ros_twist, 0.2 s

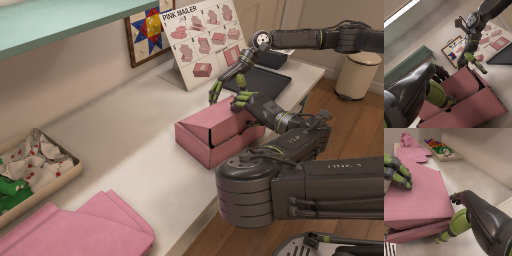R 541 -133 66, -28 38 -88, 81 59 0, 96, tips 15 -12 123, 21 107 123, 4 106 125, -13 107 122, -28 105 102. L 459 -36 117, 64 -26 -72, -67 27 -70, 45, tips 15 -17 124, 21 -77 125, 4 -77 125, -12 -76 122, -27 -74 109. Base. Camera 274 599 596, 38 -67 -64, -87 -50 0

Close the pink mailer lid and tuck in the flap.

right_twist: {linear: {x: 0.000, y: 0.000, z: 0.000}, angular: {x: 0.00, y: 0.00, z: 0.00}}
right_gripper: {position: 0.096}
right_thumb: {thumb_x: 0.000, thumb_y: 0.000, thumb_z: 0.000}
right_index: {index_x: -0.001, index_y: -0.005, index_z: 0.001}
right_middle: {middle_x: 0.000, middle_y: 0.000, middle_z: 0.000}
right_ring: {ring_x: 0.000, ring_y: 0.000, ring_z: 0.000}
right_little: {little_x: 0.000, little_y: 0.000, little_z: 0.000}
left_twist: {linear: {x: -0.006, y: 0.003, z: -0.017}, angular: {x: -0.06, y: -0.13, z: -0.01}}
left_gripper: {position: 0.043}
left_thumb: {thumb_x: 0.000, thumb_y: 0.000, thumb_z: 0.000}
left_index: {index_x: 0.000, index_y: 0.000, index_z: 0.000}
left_middle: {middle_x: 0.000, middle_y: 0.000, middle_z: 0.000}
left_ring: {ring_x: 0.000, ring_y: 0.000, ring_z: 0.000}
left_little: {little_x: 0.000, little_y: 0.000, little_z: 0.000}
cmd_vel: {linear: {x: 0.000, y: 0.000}, angular: {z: 0.00}}
